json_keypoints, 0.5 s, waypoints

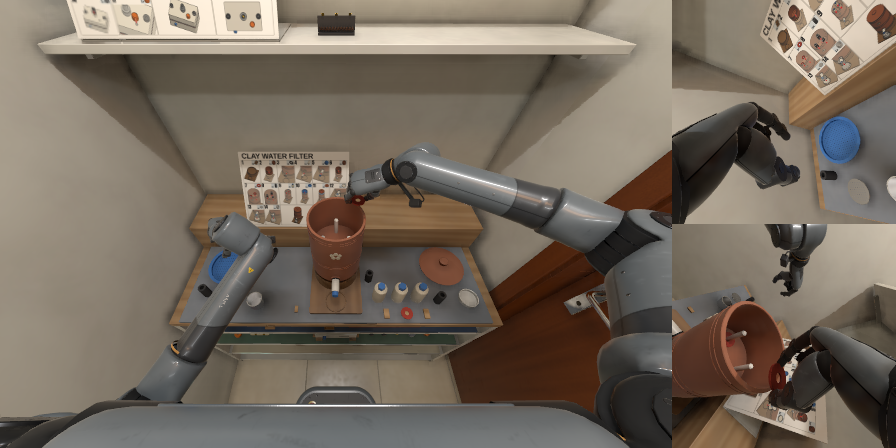R 619 -64 411, 43 12 -89, -9 99 9, 23, tips 16 17 124, 26 70 125, 6 44 69, -13 41 61. L 501 328 333, -9 44 -89, -90 -41 -11, 26, tips 17 -17 124, 26 -76 125, 6 -44 74, -13 -40 67. Base. Head 0 50. Camera 127 0 876, 64 0 -77, 0 -100 0
{"right": {"points": [567.6, -79.1, 518.1, 621.4, -85.3, 408.9, 617.4, -42.9, 412.8], "thumb": [16.0, 17.5, 123.9], "index": [25.6, 69.6, 124.8], "middle": [5.6, 43.9, 69.1], "ring": [-13.3, 41.2, 61.0]}, "left": {"points": [511.9, 275.0, 440.2, 480.2, 318.9, 330.7, 521.4, 337.7, 335.8], "thumb": [16.8, -17.5, 123.8], "index": [26.1, -75.6, 125.4], "middle": [5.6, -43.6, 74.5], "ring": [-13.1, -40.4, 66.8]}, "base": [0.0, 0.0, 0.000], "head": [0.000, 0.873]}

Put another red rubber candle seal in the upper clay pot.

{"right": {"points": [583.6, -20.4, 498.5, 637.0, -19.2, 390.1, 634.4, 8.5, 392.7], "thumb": [17.2, 23.8, 123.1], "index": [24.6, 64.4, 123.7], "middle": [5.6, 43.9, 69.2], "ring": [-13.2, 41.3, 60.9]}, "left": {"points": [499.5, 421.4, 315.3, 467.8, 465.2, 205.8, 509.0, 484.0, 210.9], "thumb": [16.7, -17.7, 123.8], "index": [26.2, -75.4, 125.4], "middle": [5.6, -43.8, 74.4], "ring": [-13.2, -40.4, 66.9]}, "head": [0.003, 0.872]}
